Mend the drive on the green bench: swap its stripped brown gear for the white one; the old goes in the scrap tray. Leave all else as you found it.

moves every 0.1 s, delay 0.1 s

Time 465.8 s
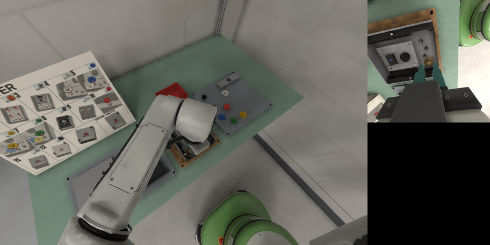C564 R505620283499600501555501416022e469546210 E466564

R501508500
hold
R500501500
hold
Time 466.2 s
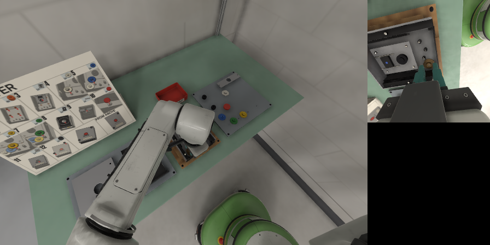C564 R505624283499600501555501416022e469548210 E466564

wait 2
R500500500
R500502500
R499504500
R499504500
R499504500
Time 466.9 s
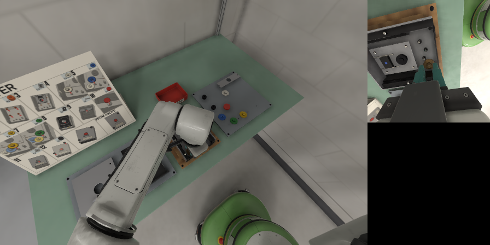C564 R505625283499600501555501416022e469549210 E466564

R500504499
R500504499
R500503499
R500503500
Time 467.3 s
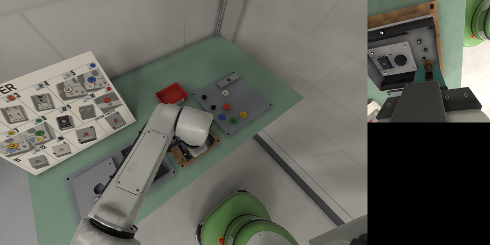C564 R505627283499600501555501416022e470549210 E466564

R500504499
R500504499
R500504500
R501503501
